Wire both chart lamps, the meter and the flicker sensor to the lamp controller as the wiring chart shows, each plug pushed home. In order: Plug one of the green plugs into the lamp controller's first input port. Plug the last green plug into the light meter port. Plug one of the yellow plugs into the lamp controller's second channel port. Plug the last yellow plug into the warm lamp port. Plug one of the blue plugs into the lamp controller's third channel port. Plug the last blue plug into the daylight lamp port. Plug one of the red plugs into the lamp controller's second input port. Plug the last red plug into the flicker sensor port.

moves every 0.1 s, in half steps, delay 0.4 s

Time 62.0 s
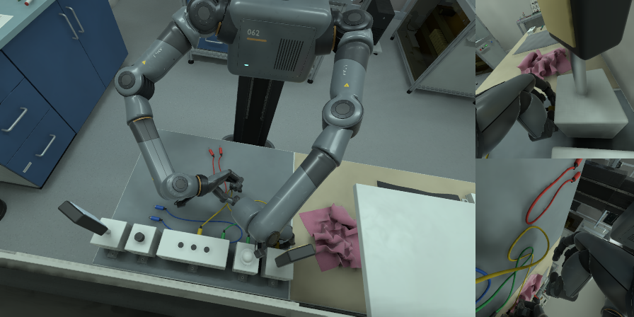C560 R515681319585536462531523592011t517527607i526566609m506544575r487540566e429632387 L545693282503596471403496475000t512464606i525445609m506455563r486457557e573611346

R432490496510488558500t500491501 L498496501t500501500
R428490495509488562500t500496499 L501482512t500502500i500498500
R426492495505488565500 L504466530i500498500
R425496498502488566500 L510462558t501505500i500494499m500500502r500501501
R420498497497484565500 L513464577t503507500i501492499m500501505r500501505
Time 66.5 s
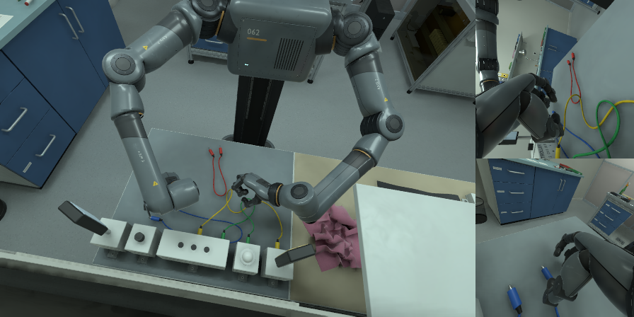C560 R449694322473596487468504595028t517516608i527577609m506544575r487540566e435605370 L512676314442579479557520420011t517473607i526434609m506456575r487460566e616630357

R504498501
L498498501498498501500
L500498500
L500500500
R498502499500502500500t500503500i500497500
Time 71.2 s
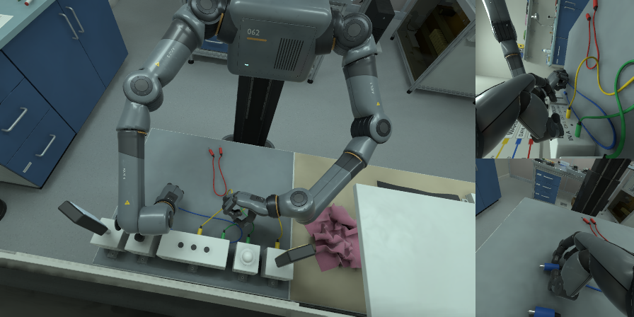C560 R448700319467594508539506592001t517533607i525556608m506545564r487542556e444617366 L506675298442570457576526440011t517473607i526434609m506456575r487460566e613637360

Rt502503499i500497499r500501500
Rt500500499i500499500r500500501
Rt500499500i500501500r500499500
Rt500499500i500502500
Rt500498500i500502499
Rt500497500i500503500
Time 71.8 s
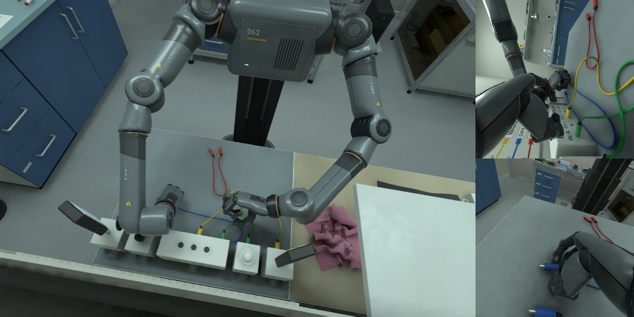C560 R448701319467594508539506592001t517533607i525556609m506545564r487542556e445618366 L506675298442570457576526440011t517473607i526434609m506456575r487460566e613637360

Rt500494501i500507500m500499504r500500504
Rt501497500m500500506r500500506
Rt501499500m500500506r500500507
Rm500500506r500499506
R502486499500498500500
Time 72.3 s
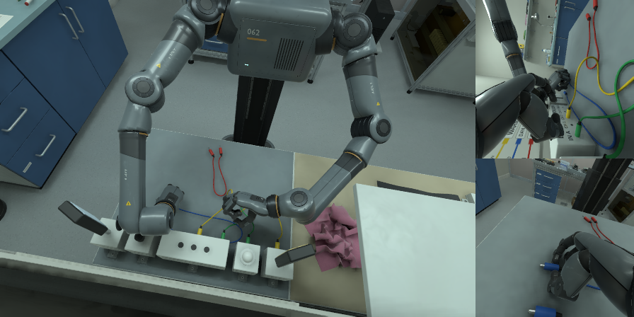C560 R448701319467594508539506592006t516530607i525559609m506545564r487541556e445618366 L506675298442570457576526440011t517473607i526434609m506456575r487460566e613637360

R506464500500494500500m500499503r500500502
R515450500500486500500
R523452502500476500500m500500501r500500501
R523466502502478499500
R511486501502488499500
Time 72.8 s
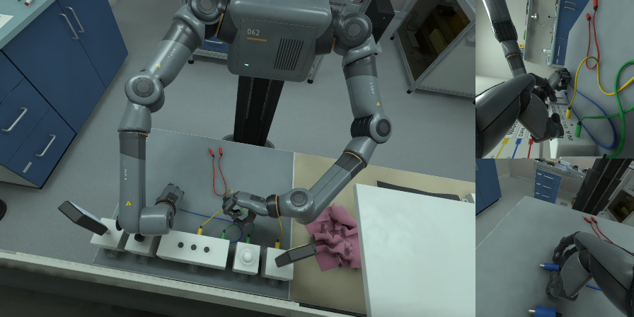C560 R449700319467594508538506592011t517527607i526565609m506544573r487540566e444618366 L506675298442570457576526440011t517473607i526434609m506456575r487460566e613637360

hold
R500500500
hold
R496508501500506500500
R485524500500512500500
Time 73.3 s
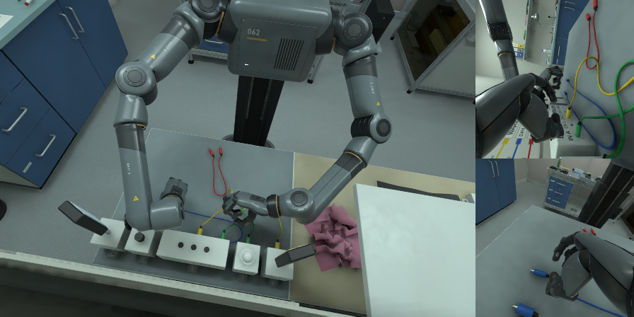C560 R453691319467594503524506597011t517527607i526565609m506544575r487540567e441611366 L506675298442570457576526440011t517473607i526434609m506456575r487460566e613637360

R479536500500516500500
R479536500500516500500
R485532500500510500500
R494524502
R500520500
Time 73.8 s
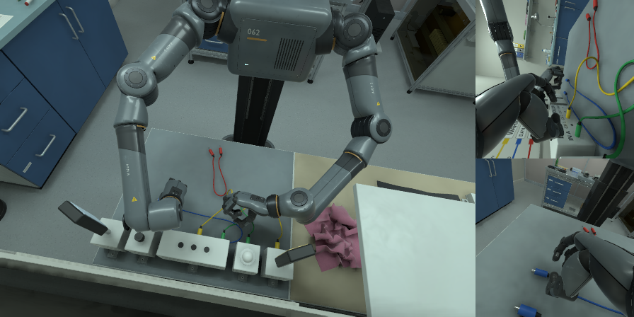C560 R452693319467594504528505596011t517527607i526565609m506544575r487540567e442613366 L506675298442570457576526440011t517473607i526434609m506456575r487460566e613637360

R500518500
R500514500
R498508501
hold
Rt500500501
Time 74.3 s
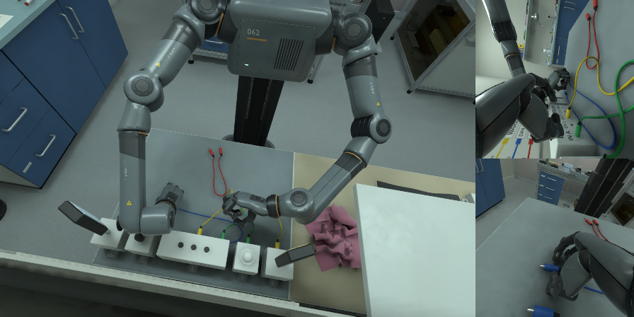C560 R448701319467594507535505594011t517527607i526565609m506544575r487540567e445618366 L506675298442570457576526440011t517473607i526434609m506456575r487460566e613637360

hold
Rt500504501i500496501
R498504501
R498502501i500495501
Ri500495500
R499504502500502500500t500502500i500495499
Ri500495499
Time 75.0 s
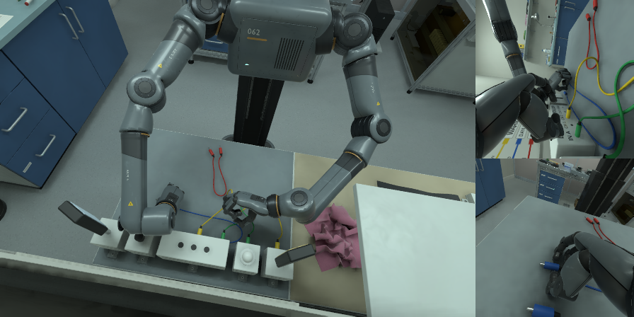C560 R449702319467594507535505594010t517528607i526565609m506544575r487540567e446618366 L506675299442570457576526440011t517473607i526434609m506456575r487460566e613637360

R501504502500500500500t500502500i500495500
Rt500501500i500498499
R499500502t501508497i500493495m500500498r500500498
R498496501t501514494i499488492m500500497r500500497
R500488500i499489493m500500497r500500497
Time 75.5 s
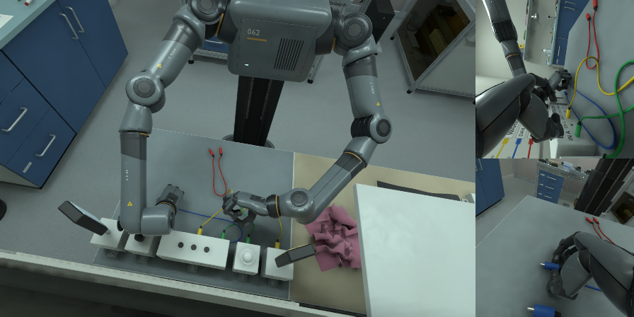C560 R448702319467594507536506593004t518531607i525558609m506544575r487540567e445618366 L506675298442570457576526440011t517473607i526434609m506456575r487460566e613637360

R500478500t502510497i499492497m500500497r500500497
R501472502t503506498i500494498m500500497r500500497
R501468502m500500497r500500497
R500472500m500500497r500500497
Rm500500497r500500497
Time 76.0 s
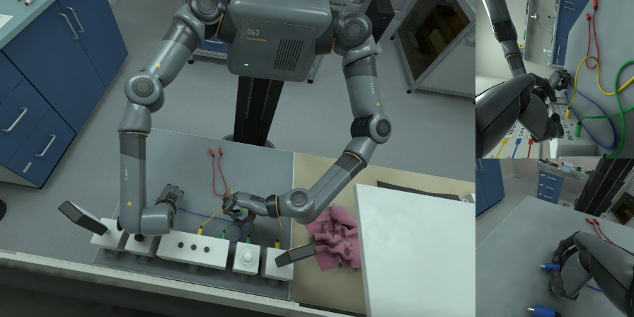C560 R448701319467594507535506593000t516533606i525555607m506544572r487540564e445618366 L506676298442570457576526440011t517473607i526434609m506456575r487460566e613637360

hold
Rm500500497r500501498
hold
R502496501499496498500t502508497i499493496m500501498r500501499
R510486499493484498500i499492495r500501499
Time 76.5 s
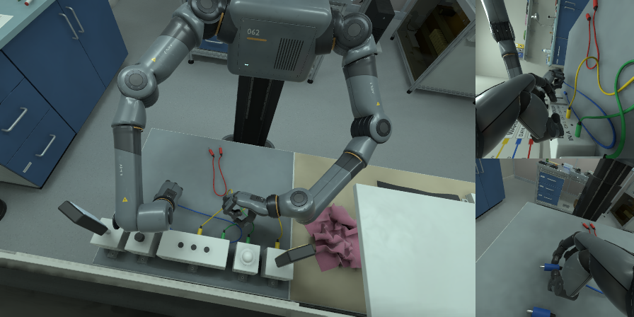C560 R448694319467594507535506593001t517533607i525555609m506544567r487540559e441614367 L506675298442570457576526440011t517473607i526434609m506456575r487460566e613637360

R520476499486470495500t502510496i499490495r500501499 L500498500
R531468498482456495500t503510496r500501499
R536464496479446493500t503512495i499489494
R538468496479440491500t504514493i499487492r500501500
R540474495483438490500t505516492i499486491e477460515
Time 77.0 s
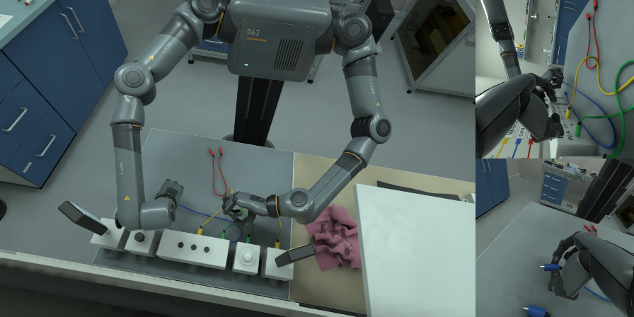C560 R450693319468595501528508596001t516533607i525555608m506545564r487542557e440613367 L506676298442570457576526440011t517473607i526434609m506456575r487460566e613637360

R540486493485438492500t505518491i499484489e489468505
R541498491489438491500t506520490i499483488 L499498498
R543510490491436490500t506521489i499482487 L499498498500498500500
R540522489492436488500
R539532489494438485500t506518490i499483488
